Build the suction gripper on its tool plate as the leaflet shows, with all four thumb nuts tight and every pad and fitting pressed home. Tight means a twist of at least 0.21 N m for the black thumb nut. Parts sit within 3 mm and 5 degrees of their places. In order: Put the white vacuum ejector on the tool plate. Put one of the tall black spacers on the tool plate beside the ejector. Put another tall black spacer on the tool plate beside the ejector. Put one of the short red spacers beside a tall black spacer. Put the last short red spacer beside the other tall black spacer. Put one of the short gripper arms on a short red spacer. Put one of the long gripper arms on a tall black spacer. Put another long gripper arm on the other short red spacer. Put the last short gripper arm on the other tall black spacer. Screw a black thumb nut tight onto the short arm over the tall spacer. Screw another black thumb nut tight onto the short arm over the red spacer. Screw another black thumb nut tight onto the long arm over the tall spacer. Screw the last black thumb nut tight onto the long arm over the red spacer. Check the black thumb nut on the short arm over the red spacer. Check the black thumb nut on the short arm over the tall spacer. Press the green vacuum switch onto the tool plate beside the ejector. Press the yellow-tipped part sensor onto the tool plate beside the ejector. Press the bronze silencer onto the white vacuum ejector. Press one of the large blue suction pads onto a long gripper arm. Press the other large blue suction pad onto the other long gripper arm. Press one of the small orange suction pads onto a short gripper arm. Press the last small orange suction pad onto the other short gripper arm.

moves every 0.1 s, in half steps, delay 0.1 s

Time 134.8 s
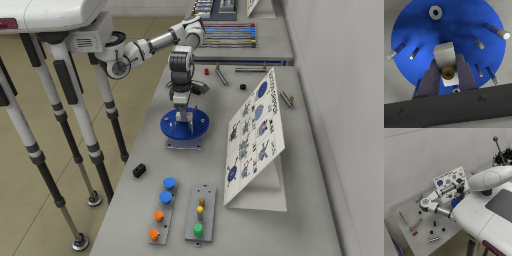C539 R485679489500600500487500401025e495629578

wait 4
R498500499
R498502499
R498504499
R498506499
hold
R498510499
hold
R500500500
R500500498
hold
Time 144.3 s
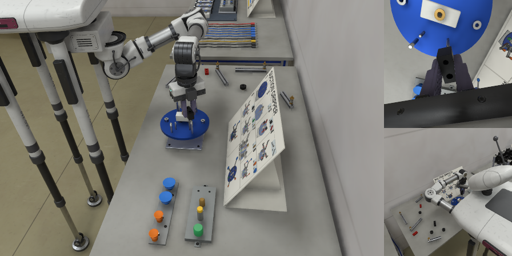C539 R490665474500600500592500538020e497616564

hold
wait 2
R500500502
R503500503
R503500505
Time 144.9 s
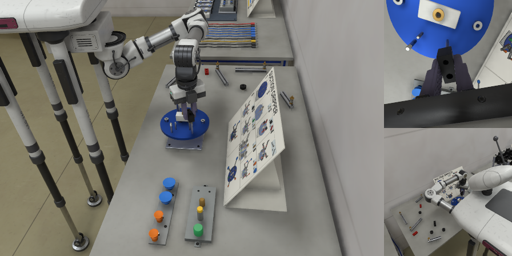C539 R490667474500600500592500538020e498617564

hold
R500502500
hold
R500504500
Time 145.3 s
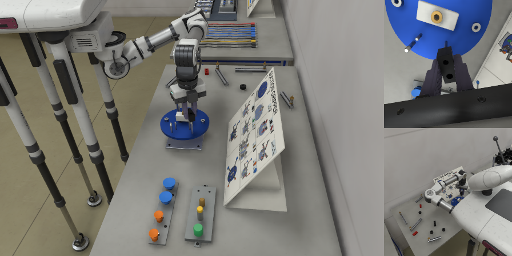C539 R491667475500600500592500538020e497617564

R500504502
R499504502
R498504500
R500506500
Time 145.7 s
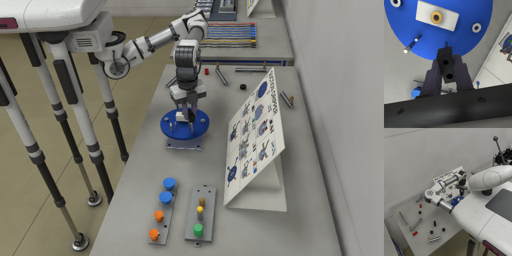C539 R491668475500600500592500538020e497617565

R500510500
R500514500
R500500500
hold
